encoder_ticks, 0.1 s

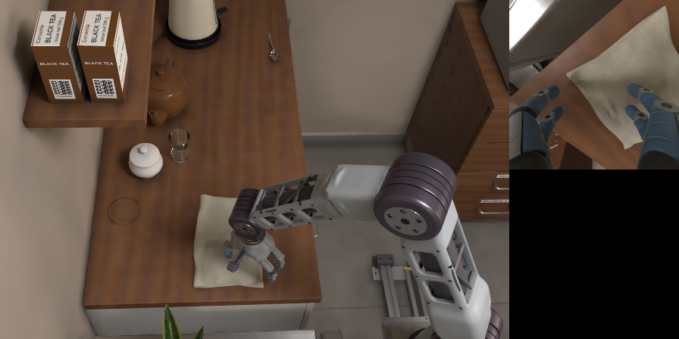R joints 29 23 116 -9 42 12, 698 -255 924, -6 -9 -99, 83 -56 0, 99, tips 18 -58 147, 18 57 147, -18 58 147, -18 -58 147. Torso joints 378. Camera 781 403 2211, -6 -58 -81, -100 5 4
2378,2313,3366,1943,2526,2181,99,18,-58,147,18,57,147,-18,58,147,-18,-58,147,378

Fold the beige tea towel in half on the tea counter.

2380,2311,3368,1954,2524,2182,86,18,-53,147,18,46,147,-18,47,147,-18,-48,147,378
